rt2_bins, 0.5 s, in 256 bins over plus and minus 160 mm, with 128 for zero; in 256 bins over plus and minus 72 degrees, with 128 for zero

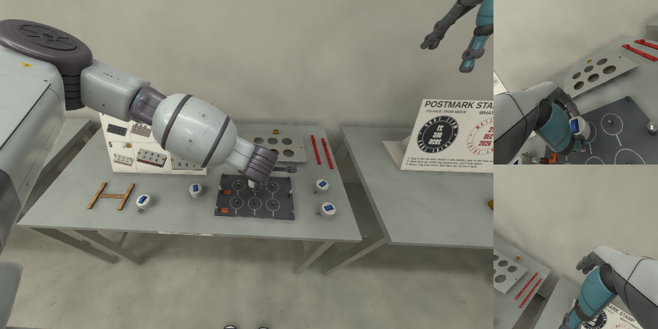R 669 -466 491, 0 0 -100, 100 0 0, 119, tips 21 -14 152, 30 130 154, 6 130 155. L 567 -11 79, 0 0 -100, -99 -17 0, 41, tips 22 -27 153, 30 -89 155, 5 -88 154. Base. Head 3 50. Camera 144 3 663, 64 3 -77, 4 -100 0

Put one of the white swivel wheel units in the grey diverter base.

0 128 128 128 128 128 128 0 128 128 128 128 128 128 128 128 128 128 128 126 128 128 128 200 128 128 128 128 128 128 128 128 128 128 128 128 128 128
